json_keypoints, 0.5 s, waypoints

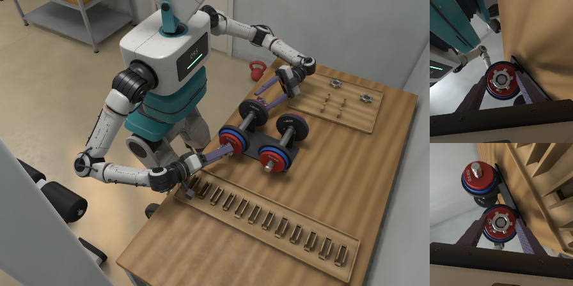R 370 -188 84, 38 90 -23, -53 1 -85, 70. L 379 119 85, -39 -89 -22, 52 -2 -85, 70. Base. Camera 713 -831 988, -33 56 -76, 87 49 -1
{"right": {"points": [324.1, -294.9, 111.9, 394.0, -187.9, 122.8, 346.1, -187.1, 46.0]}, "left": {"points": [426.1, 225.8, 112.0, 403.0, 117.7, 46.8, 355.7, 119.3, 123.9]}, "base": [0.0, 0.0, 0.000]}

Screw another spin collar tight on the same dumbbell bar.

{"right": {"points": [323.2, -295.0, 110.1, 382.8, -187.9, 106.1, 357.3, -187.2, 62.7]}, "left": {"points": [426.9, 225.6, 111.1, 391.9, 118.2, 63.5, 366.8, 118.8, 107.2]}}
